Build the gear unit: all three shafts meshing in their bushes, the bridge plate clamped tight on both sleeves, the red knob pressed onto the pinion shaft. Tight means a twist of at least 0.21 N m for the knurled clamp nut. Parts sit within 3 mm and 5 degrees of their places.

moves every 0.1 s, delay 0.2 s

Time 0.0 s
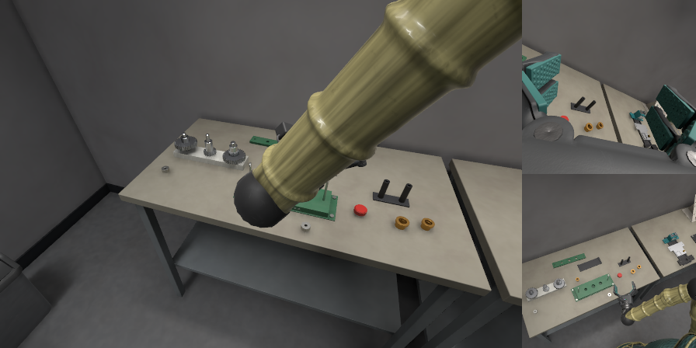C540 R539572360565508575571459443112e560469282 E524540

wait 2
R499501501
R497503502498499501500
R495506504497498502500e509504505
R493508506496497503500e513507509
R492510508496497503500e514509511
R490512509495496504500e516510512
R488514510494495504500e519512513
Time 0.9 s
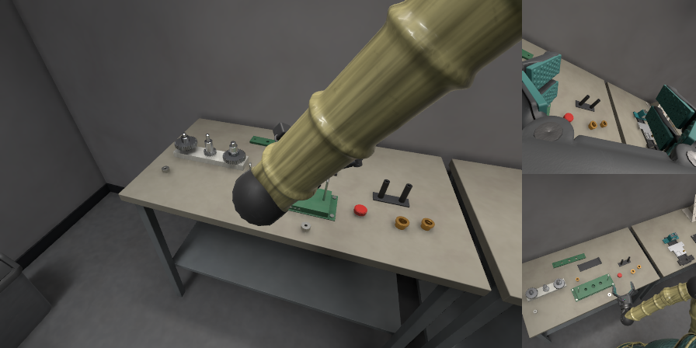C540 R537574362563512577573458446112e563471284 E524540

R487515511493495505500e522514514
R486516512493494505500e525517516
R484516513493493506500e527519517
R483516514492493507500e528521517
R483517514492492507500e530524517
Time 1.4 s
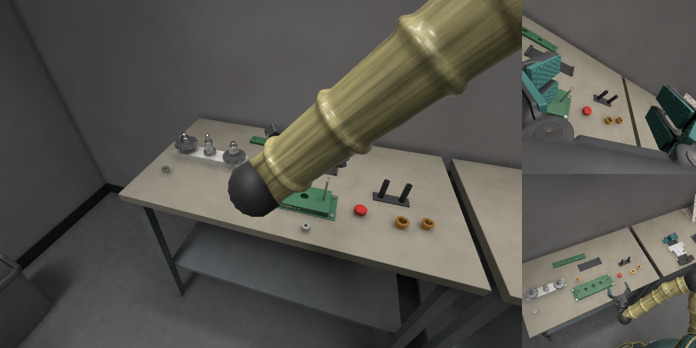C540 R531582367555526579581459457112e573478292 E524540

R483517515493491507500e531527518
R483516516493491507500e533530518
R483515516493491508500e533532517
R484514516493491508500e534534515
R486513516494491508500e533535514
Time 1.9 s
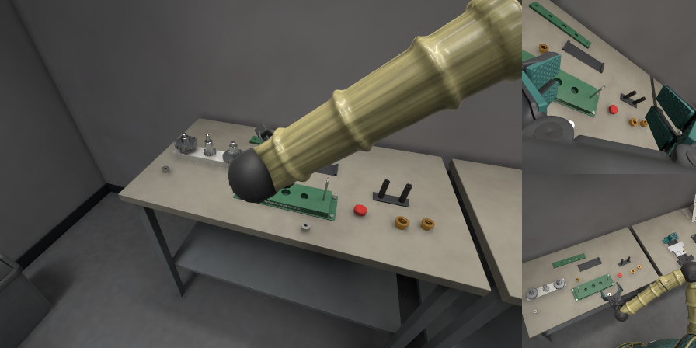C540 R522591375540543581590465475112e588492302 E524540

R487512517495491508500e533537513
R489511517495491508500e533539512
R491511517496491508500e532540510
R494509518497492507500e531540508
R496510517497492507500e529541507
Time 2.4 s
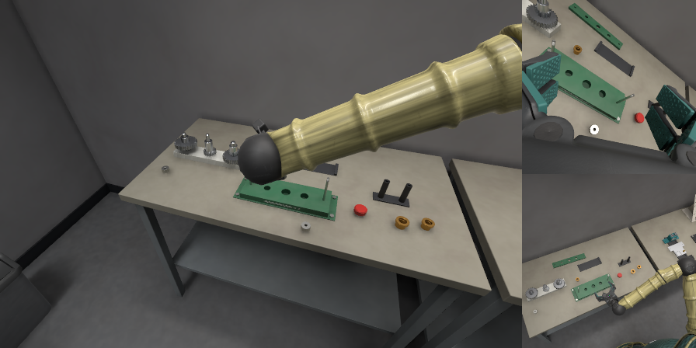C540 R514598384520557580597476493112e605511309 E524540

R498509517498493507500e528540505
R500508517499494507500e526539503
R502508516499494506500e525539501
R504508516500495505500e522536500
R505508515500495505500e520534499
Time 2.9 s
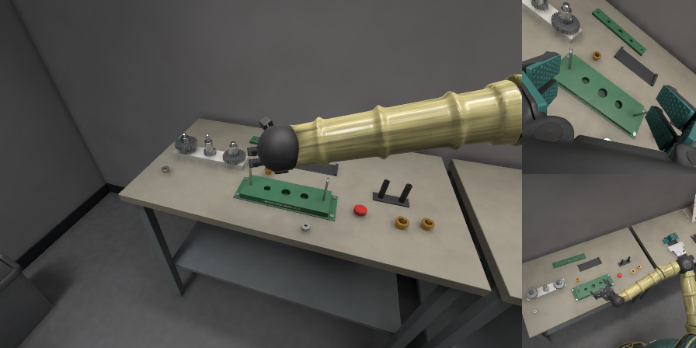C540 R513603394503562578599488506112e619532313 E524540

R506508514500496504500e519532498
R507507512501497504500e515529498
R507507510501497503500e514526497
R507506509501497502500e511522497
R506505508501498502500e510519497
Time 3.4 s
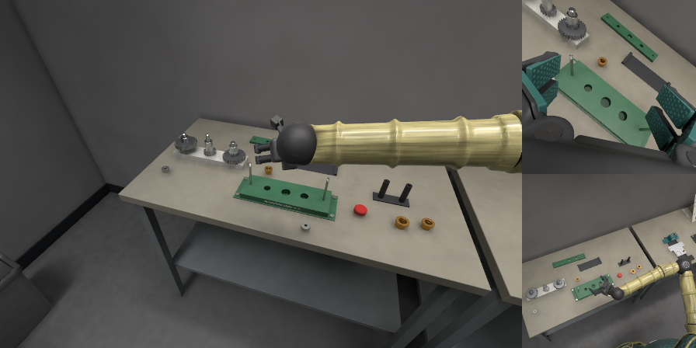C540 R516607401492563577599496514112e629549313 E524540

R505504507500499502500e509516497
R504503505500499502500e505511498
R502503503e505508498
R501501501
hold
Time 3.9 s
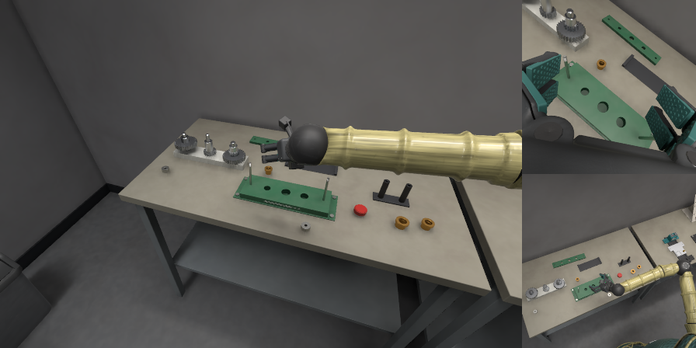C540 R519610406487562577599500517112e634558312 E524540

hold
R500490500501500500460
R500480503501500500460
R496475515501500500460
R492476529501500500460
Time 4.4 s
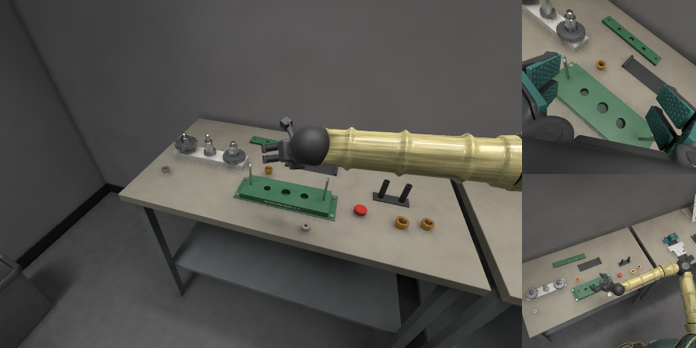C540 R519609406486561578598500517112e634558311 E524540

R488481542501500500479
R487486549501499500500
R487493550502499500500
R487501547e472510520
R489515541502500501500
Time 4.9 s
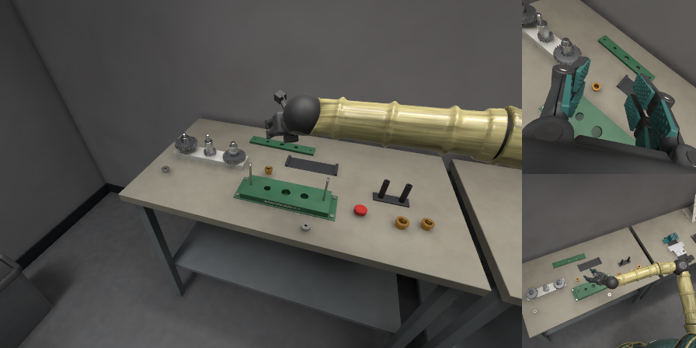C540 R515598423486560578598500518058e625553317 E524540

R492527533503500501500
R495535521
R496538512
R498540505502500500500
R499540502
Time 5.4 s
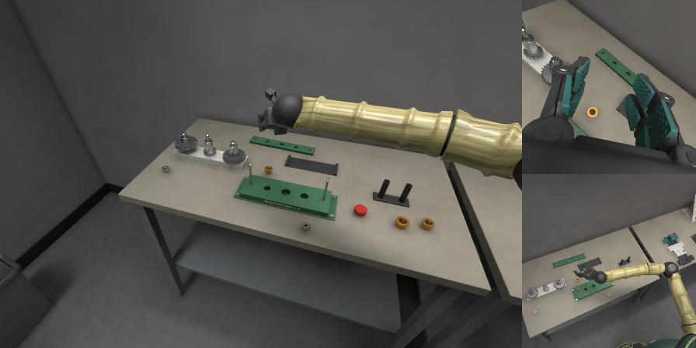C540 R510607443485558580598500518058e613561325 E524540

R500539500502500501500
R500538500
R500538499501499500500
R499535500501499500500
R500528499
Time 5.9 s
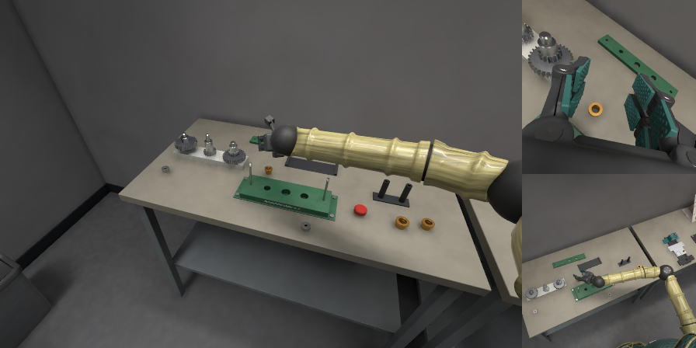C540 R510629444485556581598500518058e612575327 E524540

R500519499
R500509500
hold
hold
hold
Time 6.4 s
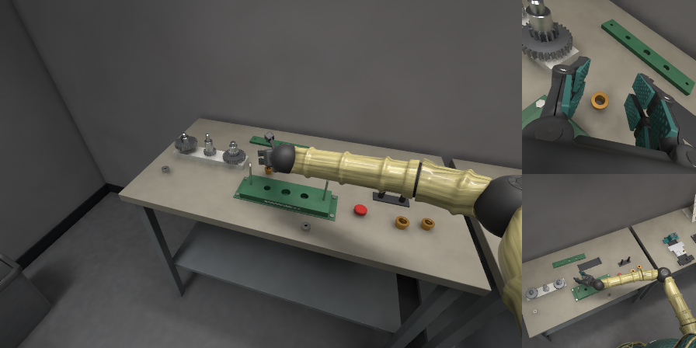C540 R510642444484555582598500519058e612584327 E524540

R499507504501500500500
R497514508
R497520508e493519502
R498520506e493518502
R499518503
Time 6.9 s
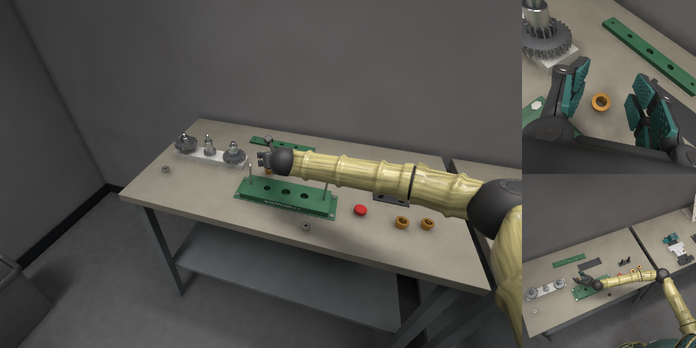C540 R509646447484555582598500519058e610586328 E524540

R499513501
R500508500
hold
hold
hold
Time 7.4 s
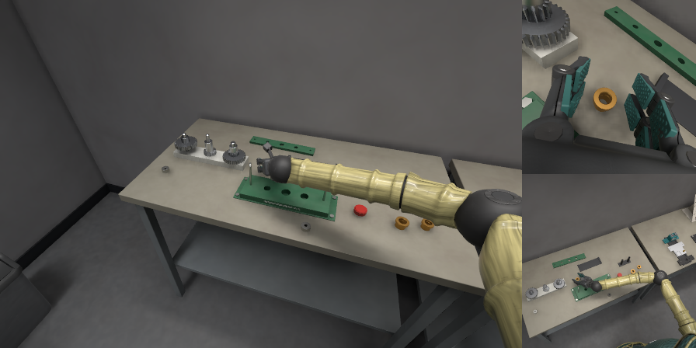C540 R509653448484555582598500519058e608593328 E524540

R499500500500500500460
R499500500500500500460
R500500499500500500460
R500499499500500500469
R500498500
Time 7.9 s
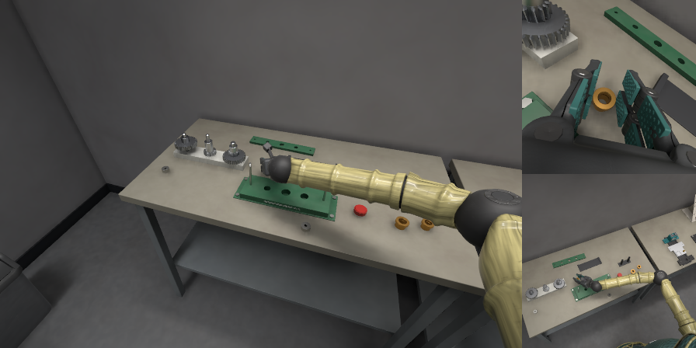C540 R509653448484555582598500519031e608593328 E524540

R500491500
R500483497
R499476486
R497472476
R497467470500499500500
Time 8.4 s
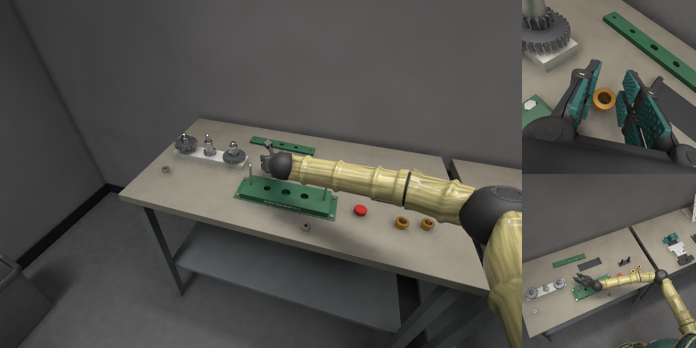C540 R509649446484555582598500519031e609591328 E524540

R497466468
R497474464500499500500
R497487462499498500500
R497505469
R498520478500499499500
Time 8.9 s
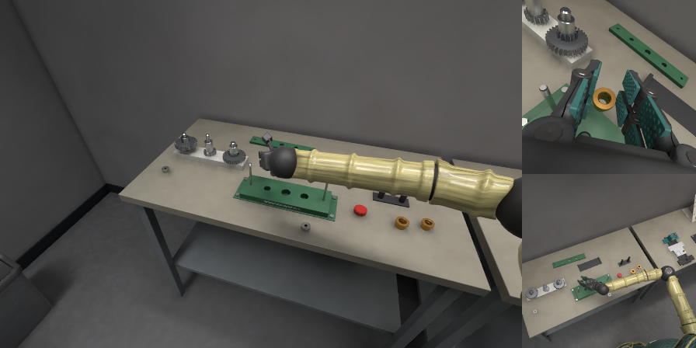C540 R507633429483554582598500520031e618581324 E524540

R498523488
R499517496500500500500
R500509498
hold
hold
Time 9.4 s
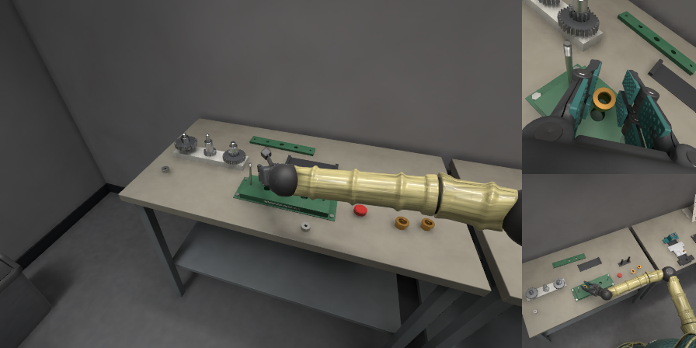C540 R506641421482555582598500522031e621585322 E524540

hold
R501506497
R502512494
R502513495
R501510498
R500510499
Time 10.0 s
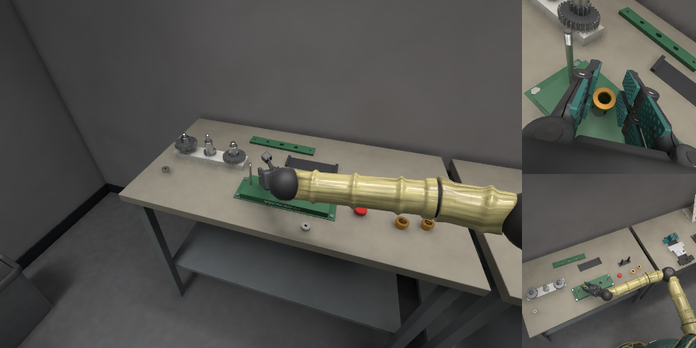C540 R507644420482555582598500522031e622587321 E524540

R499510499
R500511500
R500510500
R500506500
hold
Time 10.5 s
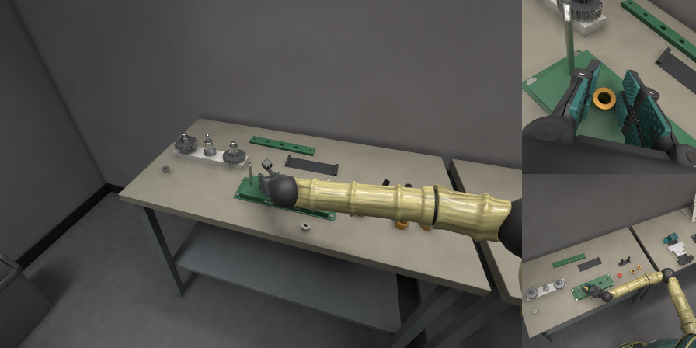C540 R507650419482555582598500522031e622591321 E524540

hold
R500502500500500500517
hold
hold
hold
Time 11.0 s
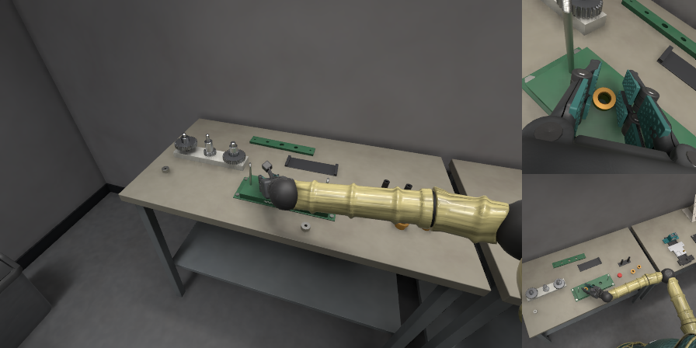C540 R507651419482555582598500522035e622592321 E524540

hold
hold
R502490499499500500518
R506480498499501500500
R516470494500503500500
R525466490500505500500
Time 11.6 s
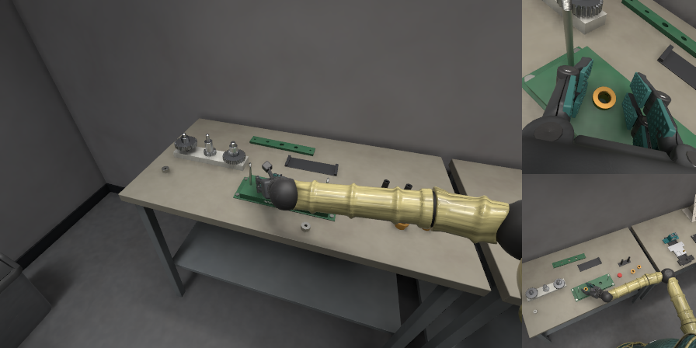C540 R507650419482555581598500522060e622591321 E524540

R532461488499506500500
R535460487499507500500e526475482
R538462486499507500500
R541466485499507500500
R545472483499508500500
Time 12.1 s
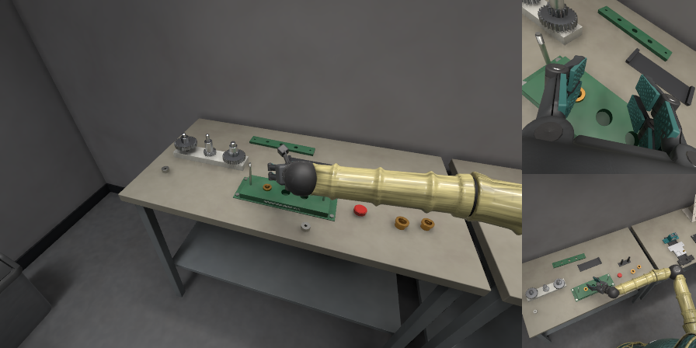C540 R521632414489556582599500513066e633579314 E524540

R548480482499508500500
R550488481499508500500
R552496481498508500500e531497466
R553503481499508500500e528503466
R552508481499507499500e529505464
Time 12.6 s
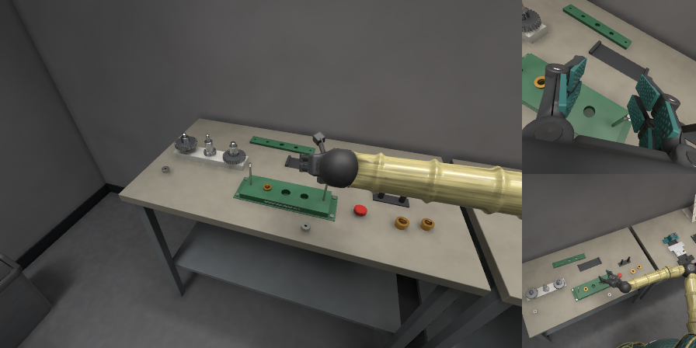C540 R545619404500557582600501499066e649570300 E524540

R551512481499507499500
R550514481499507500500
R548517481499507500500
R548515482499507500500
R546515482499507500500
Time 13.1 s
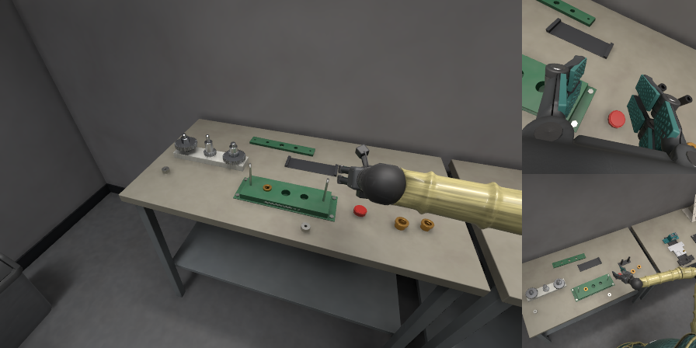C540 R573624394511558580599501486066e664573280 E524540

R543515483499506500500e516510466
R540516484499506500500
R539517486499506500500
R534518488499505500500
R529521489499504500500
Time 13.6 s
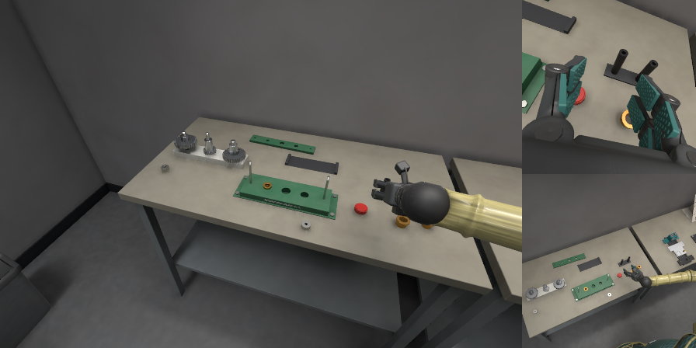C540 R597630384520560578597501475066e674575262 E524540

R522517491499504500500
R514513494500503499500
R507507497
hold
hold
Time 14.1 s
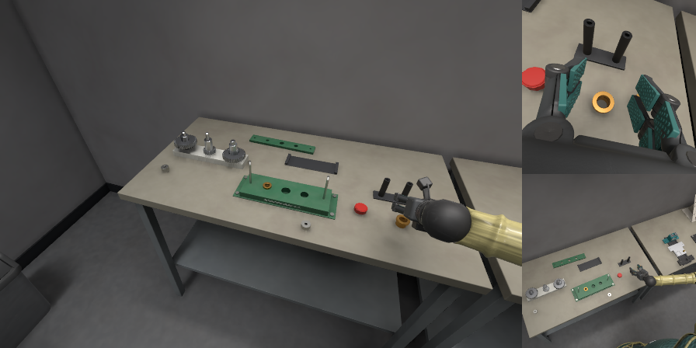C540 R611639379526560576595500468066e677579252 E524540

hold
hold
hold
R499499500
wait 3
R500507504
R502515508499500501500
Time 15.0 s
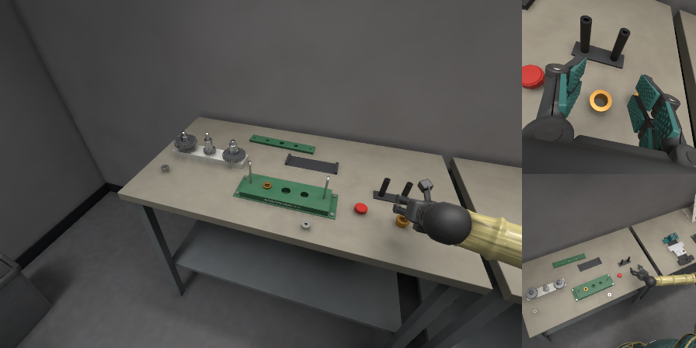C540 R612640379526560576595500467066e677579252 E524540

R502520508
R501520505
R500518502
R500514501
R499508500
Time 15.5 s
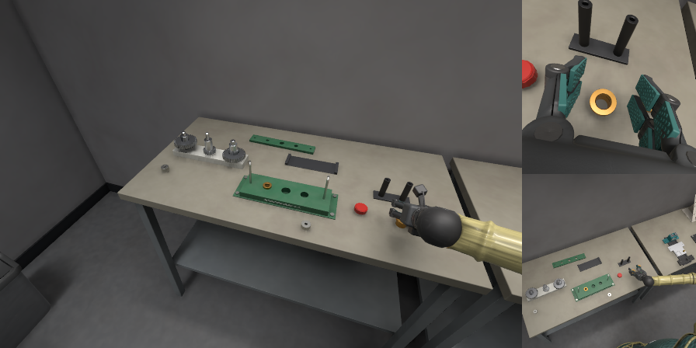C540 R613648382526561575595500467066e676582254 E524540

hold
hold
hold
R500500500500501500460
R500500500500501500460
R500499500500500500460
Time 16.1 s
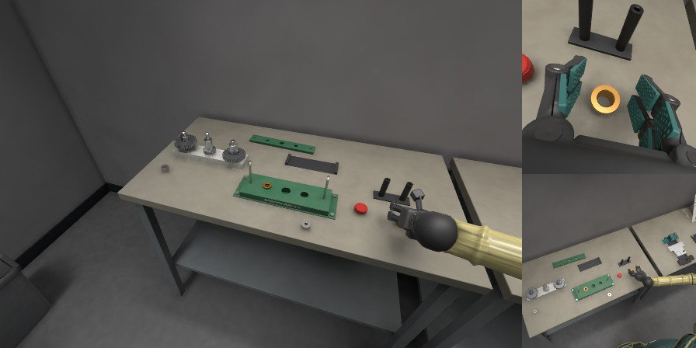C540 R613651382526561575595500467066e676584255 E524540

R500499500500500500460
R499498500
R498491501
R496482502500499500500
R484477506500497500500
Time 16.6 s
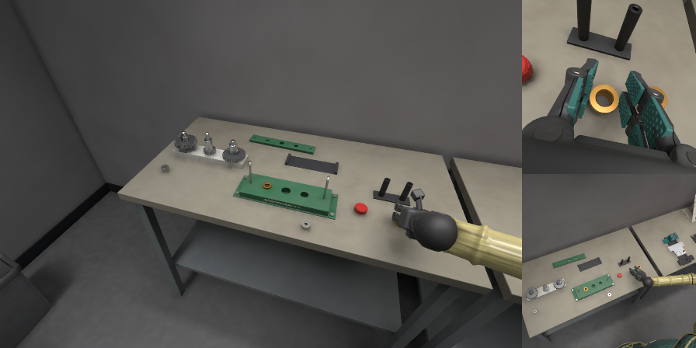C540 R613651382526561575594501467039e676584255 E524540

R472474510500496500500
R463473514500496500500e490491526
R460471516500495500500
R460470516500494499500
R460470516500494500500
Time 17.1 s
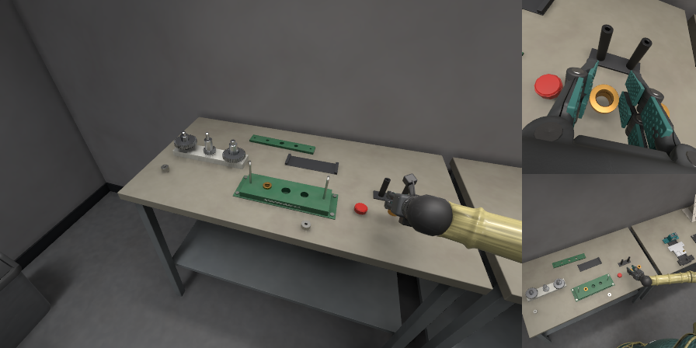C540 R603639386522561576596501472039e674578262 E524540

R459471516500494500500
R459470515500494500500
R460469515501494500500
R460470516501494500500e481486527
R459473517500494500500e481487527
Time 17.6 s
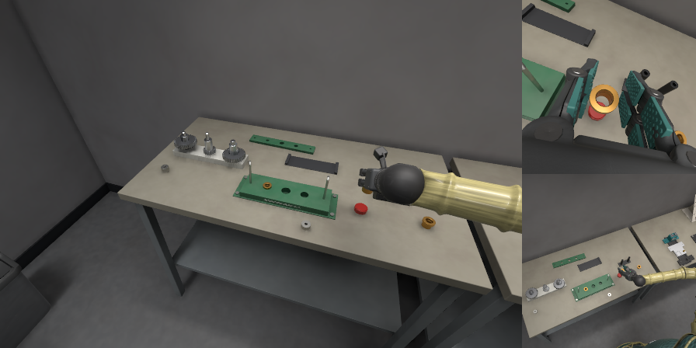C540 R581624395514561578598500482039e665569277 E524540

R457477517500493500500
R455483517500493500500
R453490517500493500500
R454501518500493500500
R455513518501492500500
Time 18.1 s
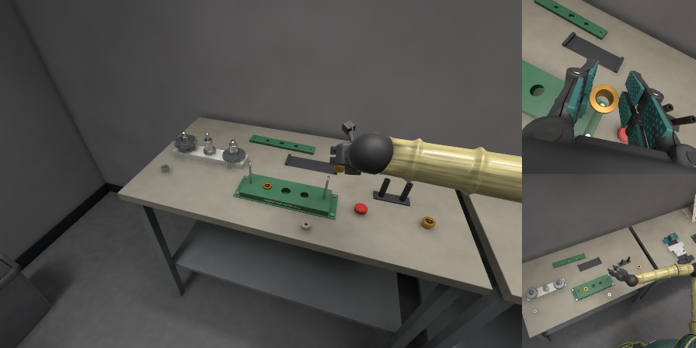C540 R558611404505561579600500494039e654562292 E524540

R460525516501493500500e479520525
R465533513500493500500
R468538512500494501500
R470539511501494501500
R473537509501495500500
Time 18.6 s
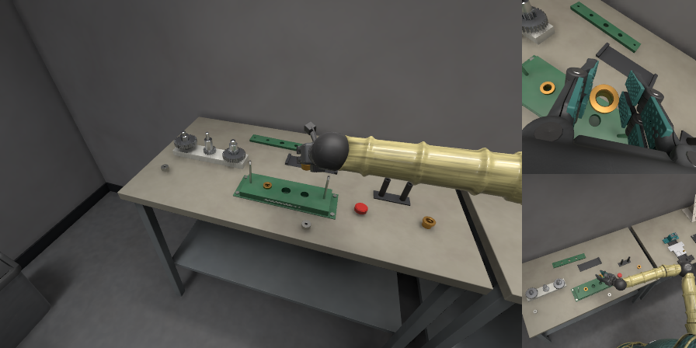C540 R536619413495561579600500507039e640566307 E524540

R479531507500496500500
R488524504
R496518501500499500500
R500509500
hold
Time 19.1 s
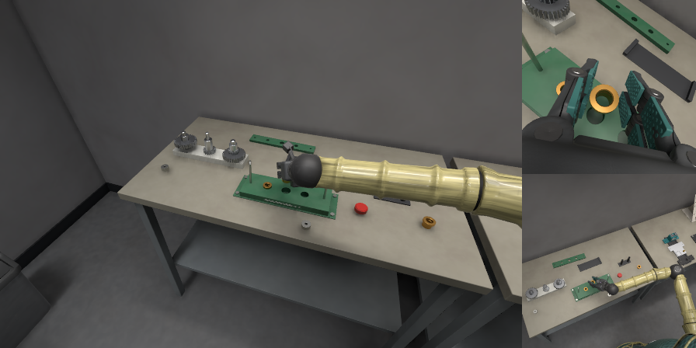C540 R523637417488561578599500514039e632578315 E524540

hold
R501505494
R502510490
R501512491
R500510495499500500500
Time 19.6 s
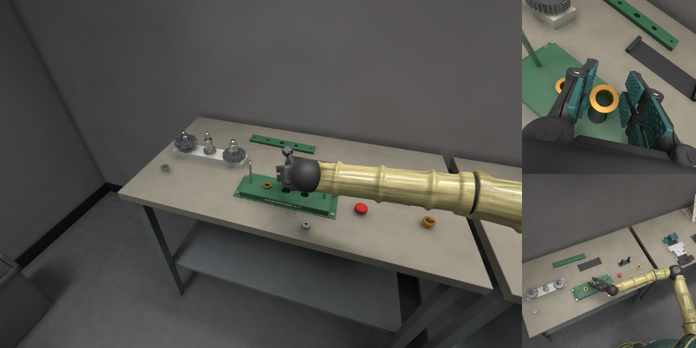C540 R523640417488561578599500515039e632580315 E524540

R500509499
R500508500
R500508500
R500509499
R500509499
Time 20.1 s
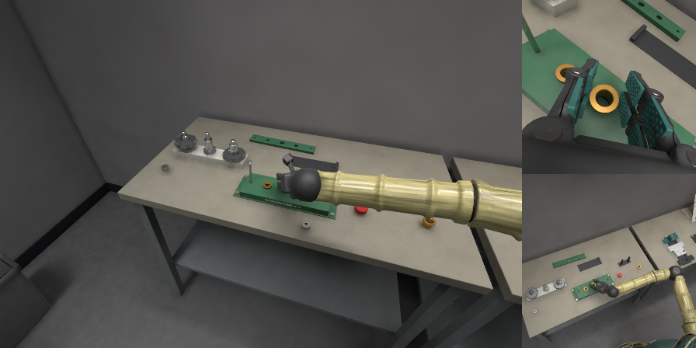C540 R524645414488562578599501515039e633583314 E524540

R500508499
R500505499
hold
hold
R500502500499500500517
